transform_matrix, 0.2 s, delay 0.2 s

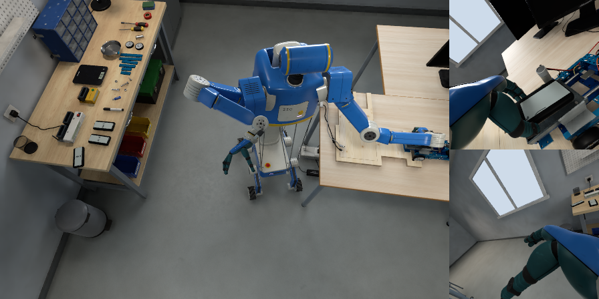R 463 -354 532, 93 -9 -35, -14 -98 -12, 96, tips 15 -12 123, 21 106 124, 4 106 125. L 316 754 125, 2 5 -100, 95 -31 0, 60, tips 15 -11 124, 20 -85 125, 4 -86 125. Base. Camera 859 -426 1618, -42 2 -91, 16 99 -5
right matrix: 0.330 -0.141 0.933 0.463 -0.157 -0.983 -0.093 -0.354 0.931 -0.115 -0.347 0.532; gripper: 0.096; thumb: 0.015 -0.012 0.123; index: 0.021 0.106 0.124; middle: 0.004 0.106 0.125
left matrix: 0.307 0.951 0.020 0.316 0.950 -0.308 0.053 0.754 0.056 0.003 -0.998 0.125; gripper: 0.060; thumb: 0.015 -0.011 0.124; index: 0.020 -0.085 0.125; middle: 0.004 -0.086 0.125
base: 0.000 0.000 0.000

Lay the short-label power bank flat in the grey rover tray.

right matrix: 0.330 -0.141 0.933 0.463 -0.159 -0.983 -0.093 -0.355 0.930 -0.117 -0.347 0.532
left matrix: 0.307 0.952 0.020 0.316 0.950 -0.308 0.055 0.752 0.058 0.002 -0.998 0.120; gripper: 0.045; thumb: 0.017 -0.043 0.117; index: 0.020 -0.062 0.122; middle: 0.004 -0.074 0.123
